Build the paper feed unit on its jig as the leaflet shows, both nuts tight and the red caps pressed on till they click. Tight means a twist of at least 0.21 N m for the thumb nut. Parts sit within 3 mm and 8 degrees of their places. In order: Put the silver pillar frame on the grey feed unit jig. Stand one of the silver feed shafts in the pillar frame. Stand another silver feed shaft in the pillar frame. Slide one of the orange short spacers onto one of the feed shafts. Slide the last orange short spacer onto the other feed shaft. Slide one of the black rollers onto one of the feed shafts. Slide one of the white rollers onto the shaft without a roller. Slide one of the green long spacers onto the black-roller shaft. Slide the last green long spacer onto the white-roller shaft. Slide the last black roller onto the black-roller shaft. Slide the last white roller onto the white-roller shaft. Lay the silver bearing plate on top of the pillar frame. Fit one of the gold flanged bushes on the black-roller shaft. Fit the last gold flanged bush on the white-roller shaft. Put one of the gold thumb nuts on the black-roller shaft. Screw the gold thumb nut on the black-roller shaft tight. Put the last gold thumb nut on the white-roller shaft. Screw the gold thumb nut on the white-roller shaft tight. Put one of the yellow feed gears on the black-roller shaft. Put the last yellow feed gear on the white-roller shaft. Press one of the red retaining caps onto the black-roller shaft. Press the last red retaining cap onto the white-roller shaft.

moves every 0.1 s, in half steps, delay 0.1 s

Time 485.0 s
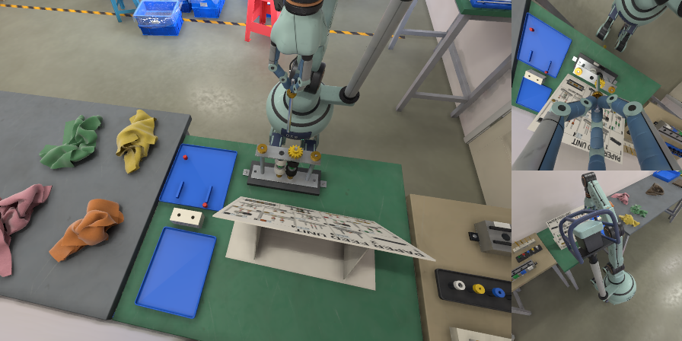C562 R517590344500600500599500483002t500492646i508505646m492505646e543569419

Rt503514492 B523499500
Rt503514492i478489485 B510500500
Rt503514492
R501498506t503514492
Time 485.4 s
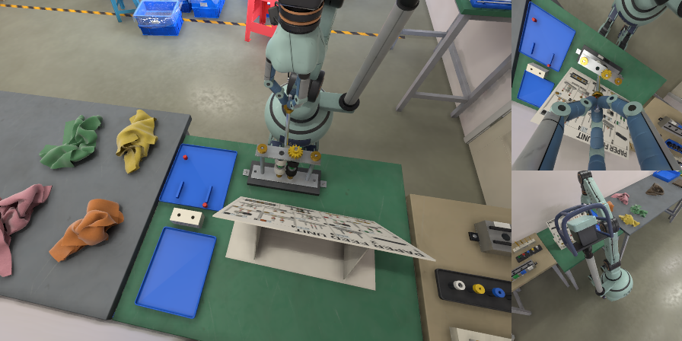C562 R516590336500600500599500483002t500492646i508505646m492505646e540569408

Rt503514492
Rt503514492
Rt503514491i478488484
Rt503515491
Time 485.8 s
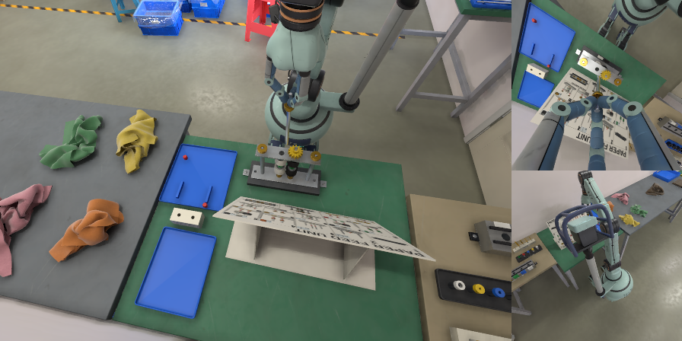C562 R516590337500600500599500483002t500492646i508505646m492505646e541569409

Rt503515491
Rt503515492m521490486
Rt503514492
Rt503514492i478489485
